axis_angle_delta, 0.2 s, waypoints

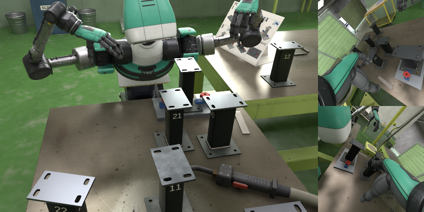R 464 -195 296, 6 25 -97, 26 93 25, 96, tips 15 -12 123, 21 106 124, 4 106 125, -12 107 122, -28 102 104. L 466 311 356, 8 -6 -99, -76 64 -10, 77, tips 15 -1 124, 24 -92 125, 6 -93 125, -10 -40 66, -21 -39 60. Base. Camera 1451 -189 722, -82 16 -55, 19 98 0

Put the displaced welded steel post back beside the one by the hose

right position: 0.2 0.0 -0.2; thumb: 0.0 0.0 0.0; index: 0.0 0.0 0.0; middle: 0.0 0.0 0.0; ring: 0.0 0.0 0.0; little: 0.0 0.2 -0.1
left position: 0.0 0.0 0.0; gripper: 7.7; thumb: 0.0 0.0 0.0; middle: 0.0 0.0 0.0; ring: 0.0 0.0 0.0; little: 0.1 0.0 -0.1
base: 0.0 0.0 0.0
